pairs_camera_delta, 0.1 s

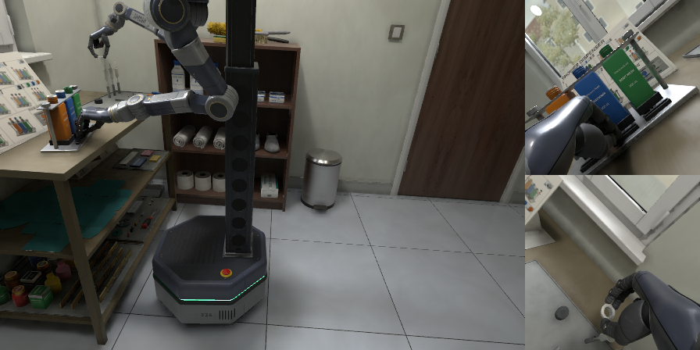R -783 -577 1545, -12 91 41, -97 -1 -25, 22, tips 15 28 124, 23 66 125, 7 64 125, -10 41 62, -22 39 56. L -637 -156 1155, -62 70 35, 79 55 28, 0, tips 12 -48 121, 21 -48 125, 4 -53 127, -12 -47 121, -28 -49 110. Base. Camera 1199, 5 -89 -45

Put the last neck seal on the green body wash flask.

R: position x=-8 y=-20 z=+35 rotation rx=+1.0 ry=+0.1 rz=+1.0 grip=-3 thumb thumb_x=+0 thumb_y=+2 thumb_z=+0 index index_x=+0 index_y=-1 index_z=+0 middle middle_x=+0 middle_y=-1 middle_z=-1 ring ring_x=+0 ring_y=+0 ring_z=+0 little little_x=+0 little_y=+0 little_z=+0 | L: position x=+1 y=+3 z=+2 rotation rx=+0.0 ry=+0.2 rz=-0.3 thumb thumb_x=+4 thumb_y=+1 thumb_z=+1 index index_x=+0 index_y=+5 index_z=-1 middle middle_x=+0 middle_y=+6 middle_z=-3 ring ring_x=+0 ring_y=+0 ring_z=+0 little little_x=+0 little_y=+0 little_z=+0 | base forward=+0 left=+0 turn_left=+0.0
